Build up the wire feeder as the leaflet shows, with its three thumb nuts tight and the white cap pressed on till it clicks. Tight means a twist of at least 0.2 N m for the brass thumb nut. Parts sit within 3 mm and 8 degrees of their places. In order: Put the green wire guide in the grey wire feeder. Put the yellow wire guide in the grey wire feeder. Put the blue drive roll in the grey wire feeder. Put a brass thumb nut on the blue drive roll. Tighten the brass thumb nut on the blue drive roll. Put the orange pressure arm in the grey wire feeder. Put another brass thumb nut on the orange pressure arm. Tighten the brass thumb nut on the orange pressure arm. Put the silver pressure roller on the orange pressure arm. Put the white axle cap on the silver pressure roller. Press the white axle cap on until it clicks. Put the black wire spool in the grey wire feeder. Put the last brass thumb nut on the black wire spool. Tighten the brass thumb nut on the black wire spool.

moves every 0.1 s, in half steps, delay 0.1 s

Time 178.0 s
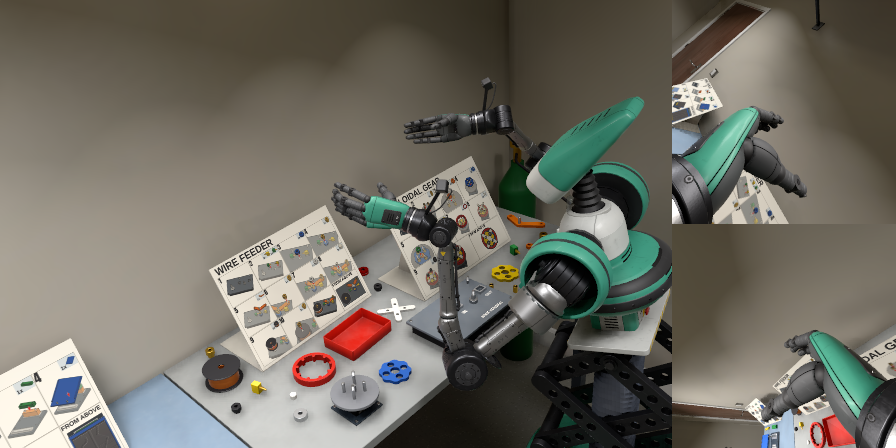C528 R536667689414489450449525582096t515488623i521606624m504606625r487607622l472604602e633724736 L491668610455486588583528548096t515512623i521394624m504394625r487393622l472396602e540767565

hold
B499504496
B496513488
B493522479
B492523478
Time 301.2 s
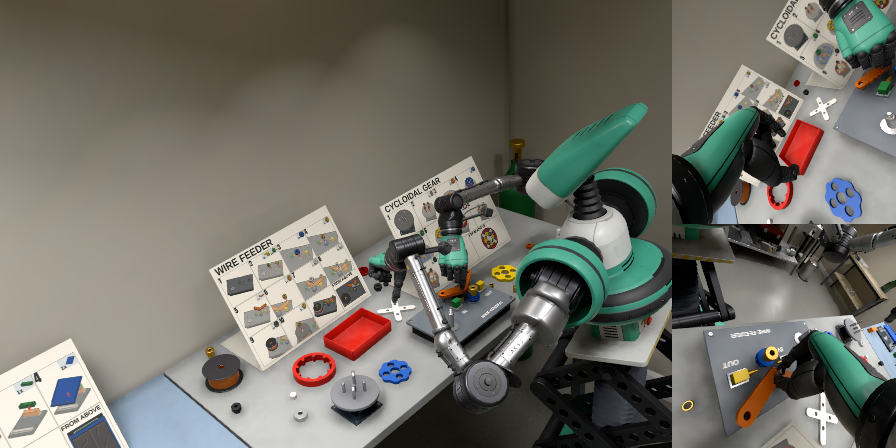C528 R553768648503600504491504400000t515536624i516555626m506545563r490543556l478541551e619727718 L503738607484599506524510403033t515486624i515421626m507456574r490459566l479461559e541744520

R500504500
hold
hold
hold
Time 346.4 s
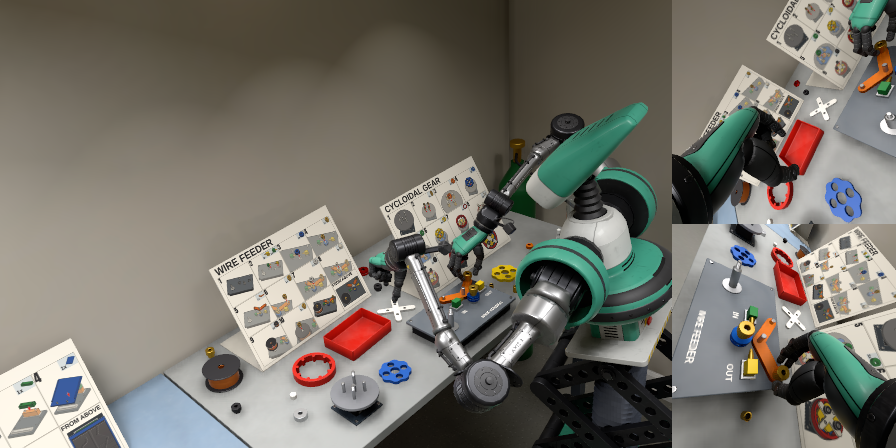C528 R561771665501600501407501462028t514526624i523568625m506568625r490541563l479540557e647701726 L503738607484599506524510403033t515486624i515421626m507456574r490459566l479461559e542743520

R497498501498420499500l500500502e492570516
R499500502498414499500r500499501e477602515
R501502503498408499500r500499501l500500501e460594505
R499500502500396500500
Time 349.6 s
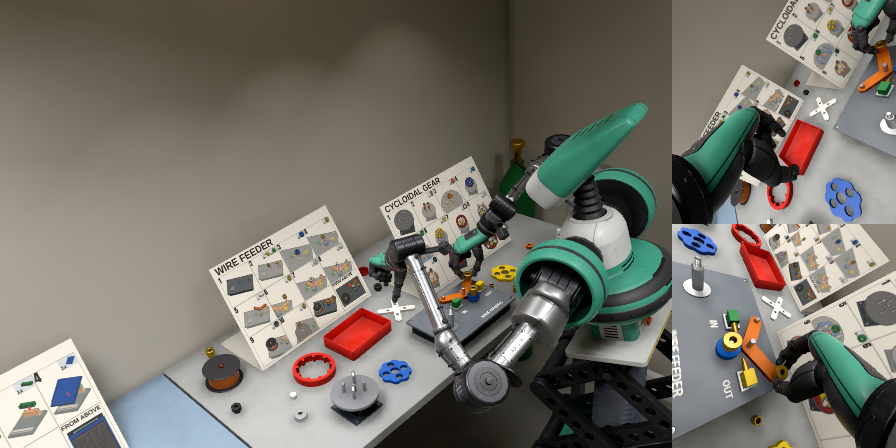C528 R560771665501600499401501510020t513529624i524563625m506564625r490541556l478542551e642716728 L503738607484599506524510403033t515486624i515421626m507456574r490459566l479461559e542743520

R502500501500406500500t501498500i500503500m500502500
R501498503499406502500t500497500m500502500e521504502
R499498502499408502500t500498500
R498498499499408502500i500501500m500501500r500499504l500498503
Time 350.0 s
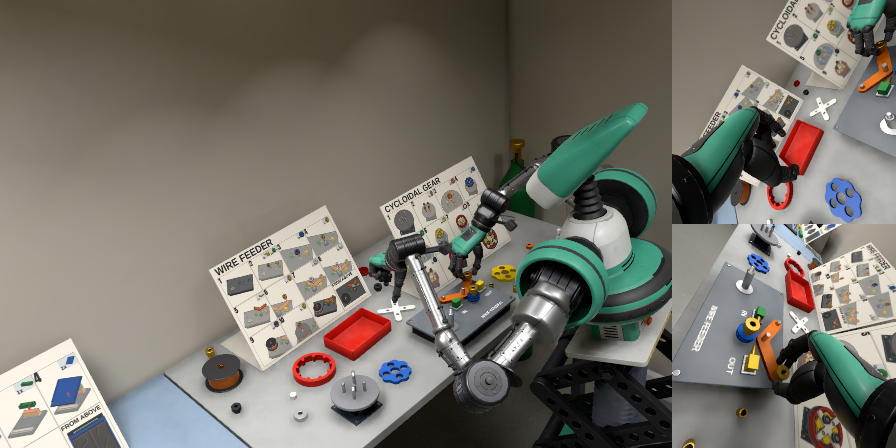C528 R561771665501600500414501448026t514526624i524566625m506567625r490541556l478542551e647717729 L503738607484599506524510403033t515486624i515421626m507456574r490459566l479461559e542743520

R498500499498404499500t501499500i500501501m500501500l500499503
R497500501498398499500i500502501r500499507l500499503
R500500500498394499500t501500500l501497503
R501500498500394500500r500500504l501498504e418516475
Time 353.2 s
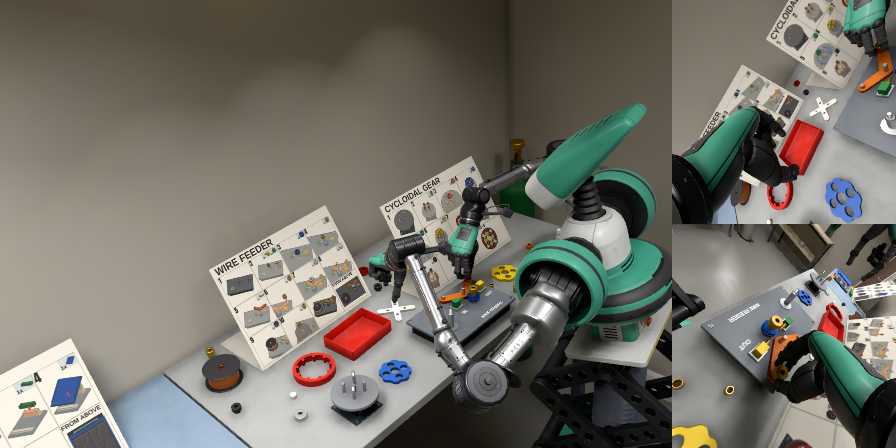C528 R560772665501600500436501423015t512531624i525560625m505561624r490543556l478542551e645719729 L503738607484599506524510403033t515486624i515421626m507456574r490459566l479461559e541743520

R501498498500590500500t509526490m501490495
R501498498500590500500e504498500
R498498499499582502500e491524500
R497498501501550503500t511528489i496486494m499486494
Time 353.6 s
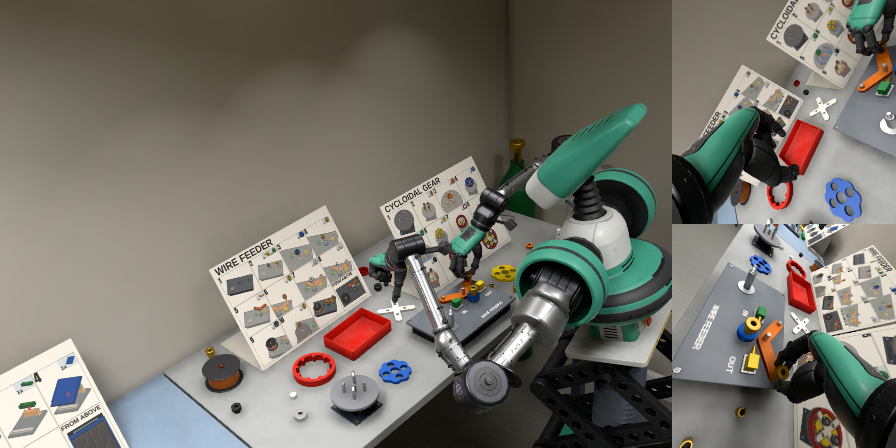C528 R560772665501600500403501474016t512531624i525559625m507563625r490543556l478542551e647719729 L503738607484599506524510403033t515486624i515421626m507456574r490459566l479461559e542743520

R497498501501518503500
Rt512530488i496486494
hold
hold
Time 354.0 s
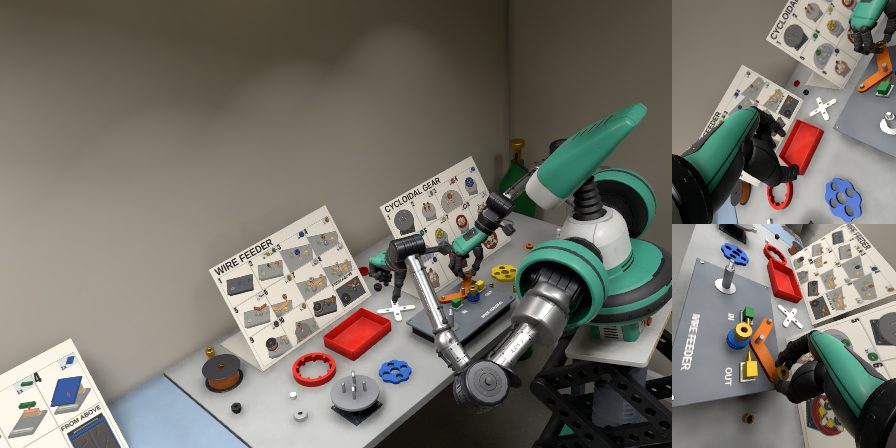C528 R560772665500600500402500482015t512531624i524559625m506563625r490543556l478542551e646720729 L503738607484599506524510403033t515486624i515421626m507456574r490459566l479461559e541743520

R498498504501538498500
R498498504501574498500
R498498504500590500500
R499498502500586500500
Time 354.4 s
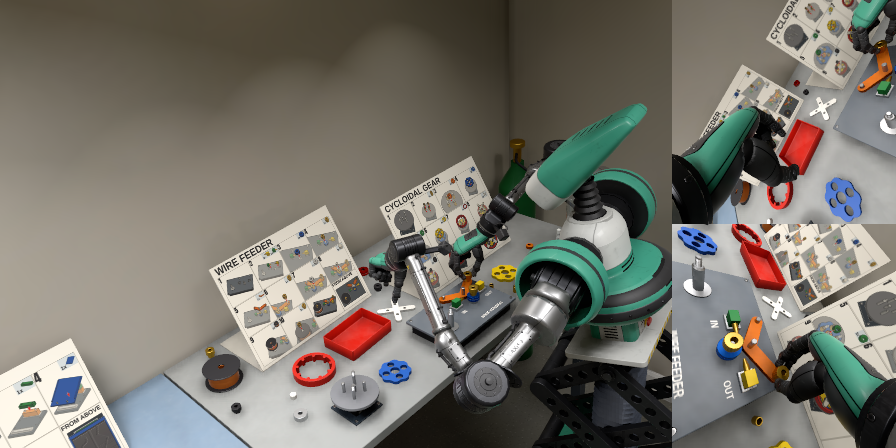C528 R560771664501600499402501522015t515531624i523558624m506564625r490543556l478542551e638720727 L503738607484599506524510403033t515486624i515421626m507456574r490459566l479461559e541743520

R499498506502558501500t509528488i497487495m499484492
Rt501522491i498489496m499482492
R510500507501506498500t493509496m499487494
Rt493507497i500492497m499489495
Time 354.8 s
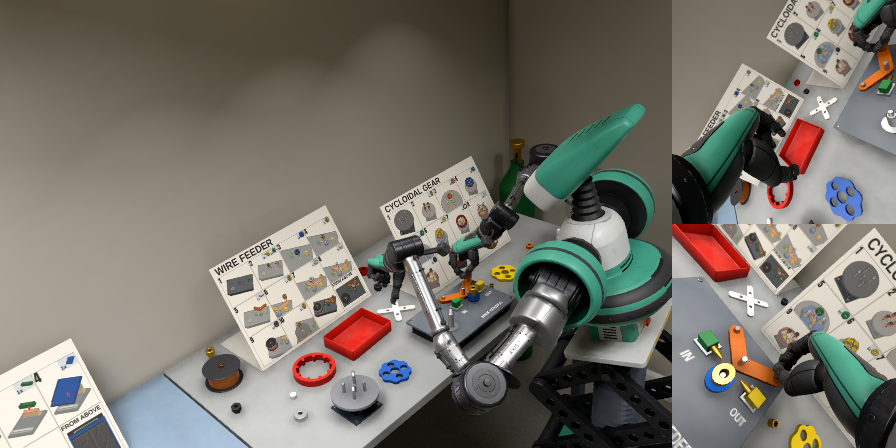C528 R559771664499600499411500546000t526549618i522555624m506560624r490543556l478542551e631720724 L502738607485599506524510403033t515486624i515421626m507456574r490459566l479461559e541743520

R511500505t492505498i500492497m500490496
Rt491502500i499493498m500491497
R511500505501498498500t493500501i499493498m500492497
R512500504501484498500t493494503i499497499m500495498r500499502l500499501
R512500504501470498500t491484505i500505500m500503500r500499504l501499503
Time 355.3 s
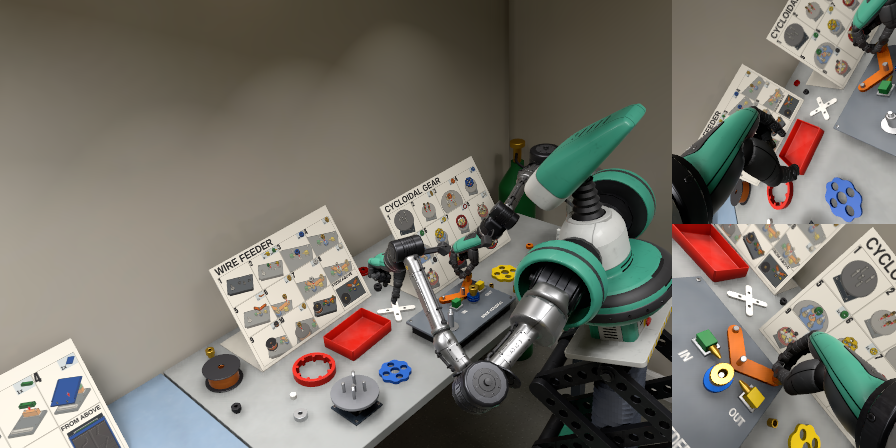C528 R559771665499600500410499543000t527549619i524557625m506560625r490543556l478542551e632720725 L502738607485599506524510403033t515486624i515421626m507456574r490459566l479461559e541743520

R510502503501470498500t490477506i501511500m500508500r500497507l501497506
R510502503499470497500t489474506i500510500m500508500r500498508l501498507e533496510
R512504504499450497500t487470506r500499505e548496510
R511508505499426497500t485470505r500500502e565502517
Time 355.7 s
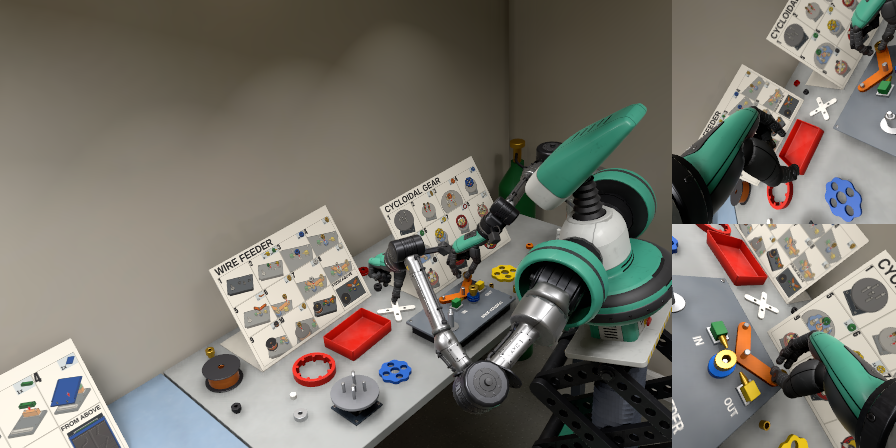C528 R560771664500600500402500518022t523531623i524568625m506568625r490540565l479539558e639719727 L503738607484599506524510403033t515486624i515421626m507456574r490459566l479461559e542743520

R506506505498414499500t484480501r500500501l500500501e562506515
R501500503500410500500t496505500i500498500m500498500
R498498499500410500500t502514499i500496500m500496500
R499498497497416501500t505518500m500496500
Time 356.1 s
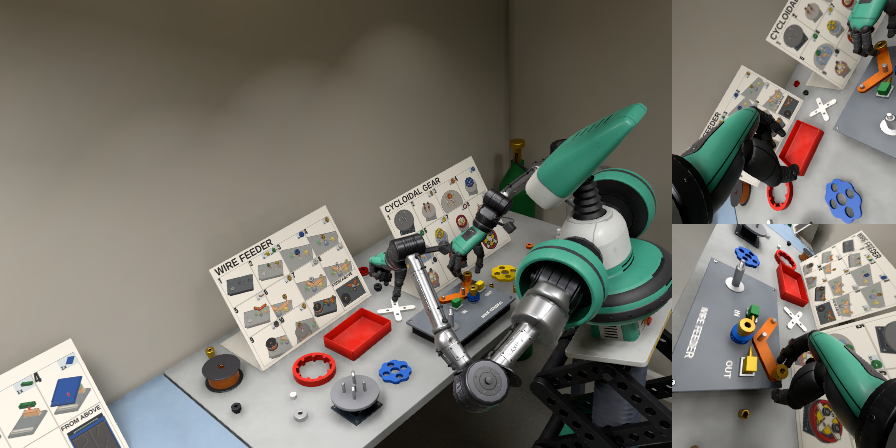C528 R560772665501600501410502457029t512523625i523566625m506567625r490540566l479539559e647720729 L503738607484599506524510403033t515486624i515421626m507456574r490459566l479461559e541743520

R501498498496446503500t503507500i500496500m500496500
R500498500496478503500i500496500m500496500
Rt501499499i500496500m500495500
Rt501510497i500498499m500497498
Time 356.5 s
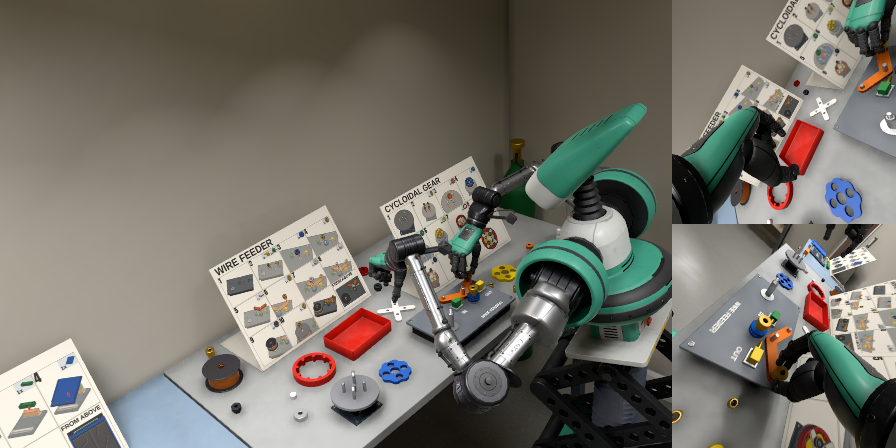C528 R560771665500600499423500437020t515528625i524562625m507563626r490540566l479539559e647722729 L503738607484599506524510403033t515486624i515421626m507456574r490459566l479461559e541743520

Rt502526491i499491496m499491495r500501498l500501498
Rt504540483i498485494m499485492r500500497l501500497
R500498500500500500500t505541480i497483493m499483492r500500497l501500497
Rr500500497l501500498
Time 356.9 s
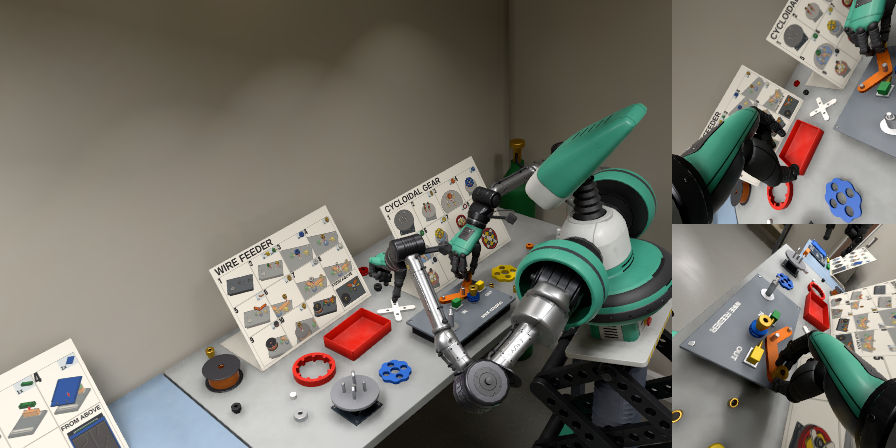C528 R561771665500600499422500437016t515531624i524561624m506563624r490540563l479539557e648722729 L503738607484599506524510403033t515486624i515421626m507456574r490459566l479461559e541743520

R498498499500504500500m499482491r500500497l500500498
R498498499500530500500r500500497l500500498
R500500500500560500500t505538481r500500497l500500498
R500500500500576500500t506536483i498484494m499483492l500501498
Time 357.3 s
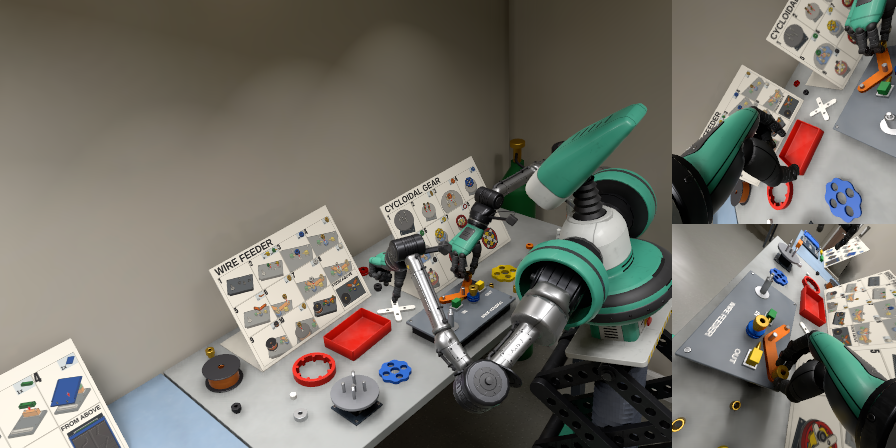C528 R561772665501600499411500454015t511532624i523561624m506563625r490540560l479539554e648721729 L503738607484599506524510403033t515486624i515421626m507456574r490459566l479461559e541743520

R497498501502574501500t509534484i498485494r500501497l500501498e480484495
R496498503502548501500t512533486i497487495l500501498
Rt513531487i496489496m501483493
Rt515529488i496490496m501485493r499501499l500501499
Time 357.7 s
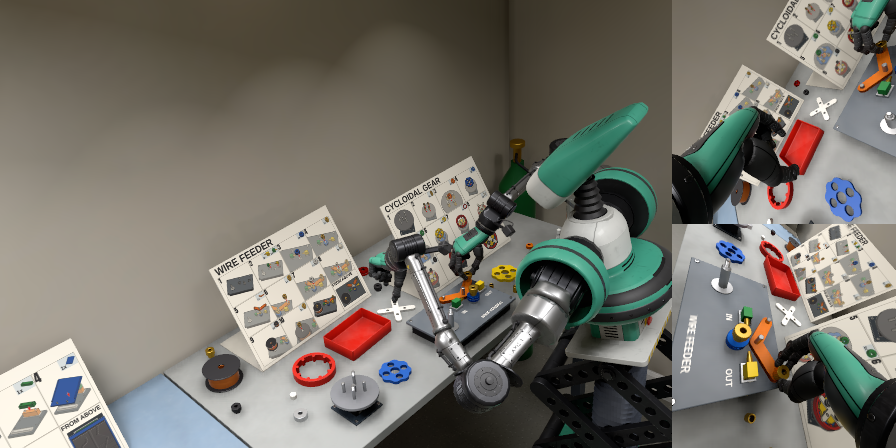C528 R561772665500600500401500487014t507533623i524559624m505564625r490541557l479541552e646719729 L503738607484599506524510403033t515486624i515421626m507456574r490459566l479461559e542743520

Rt515528489i497490496
Rt515526490i497490496m500485493r499502499l500501499
hold
R498498504500508500500t509526490i497491497
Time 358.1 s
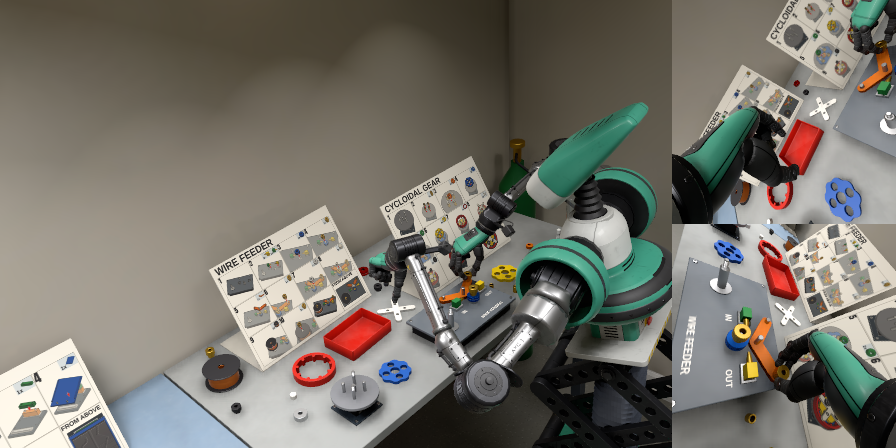C528 R561772665500600500401500487015t514532624i524559624m506564625r490543556l478542551e646719729 L503738607484599506524510403033t515486624i515421626m507456574r490459566l479461559e542743520

R498498504500536500500t508527489i497490496
R498498504500562500500t508528488m499484492
R498498504500550500500
R498498504500518500500t507523492i498490497m499488495
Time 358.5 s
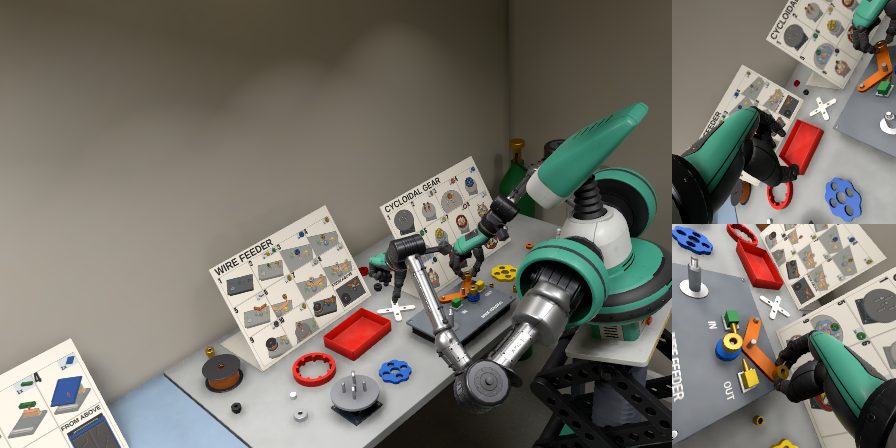C528 R561771665500600499401500516016t513532624i524560624m505564625r490543556l478542551e640720727 L503738607484599506524510403033t515486624i515421626m507456574r490459566l479461559e542743520

R500496504501486498500t503508498i499497499m501496498
R501496507501468498500t496499500i501502500m501501500e526492506
R500496504500474500500t496498500i500502500m501501500
R500496504t496498500i500502500m500502500
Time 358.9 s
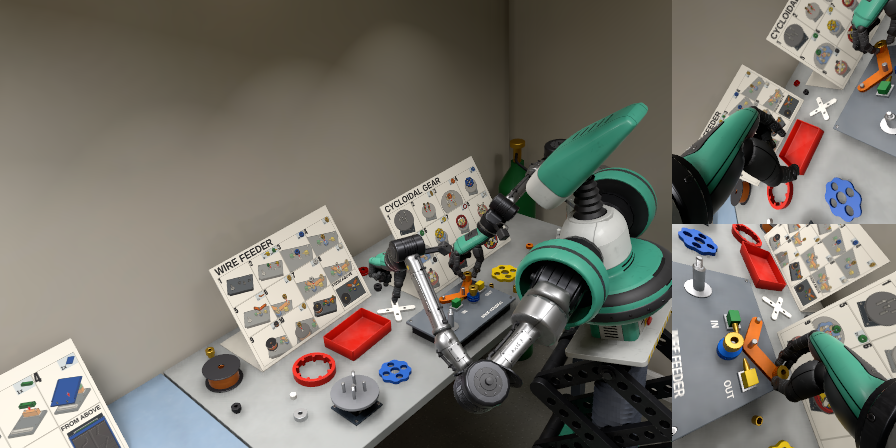C528 R560771665500600500400500503020t516529624i525562625m506565625r490543556l478542551e643719728 L503738607484599506524510403033t515486624i515421626m507456574r490459566l479461559e542743520

Rt497499499i500502500m500503500
Rt499494499i500505500m500506500r500499501l500499501
Rt500492500i499508500r500499502
Rt501495500i499506500m500502500r500498506l501498505
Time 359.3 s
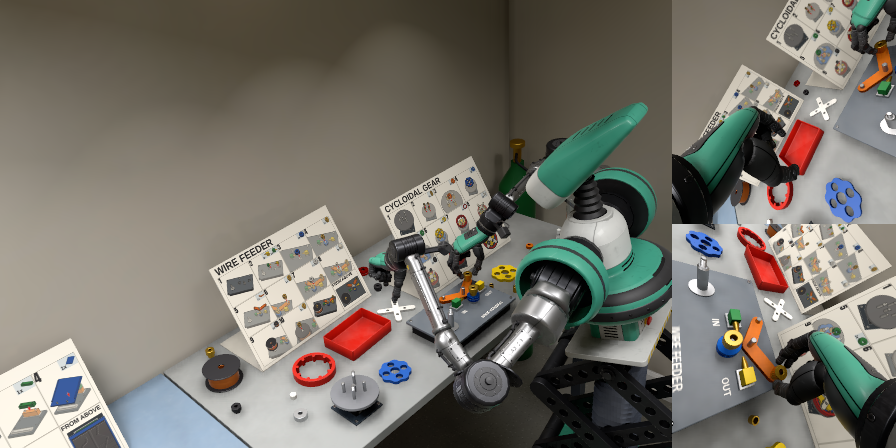C528 R560771665500600500400500502030t514524624i524568625m506570625r490542557l478541551e644719728 L503738607484599506524510403033t515486624i515421626m507456574r490459566l479461559e542743520

Ri500502500r500499504l501499504
Rt501501500l501499506
Rr501498503
Rr501498503l500499504
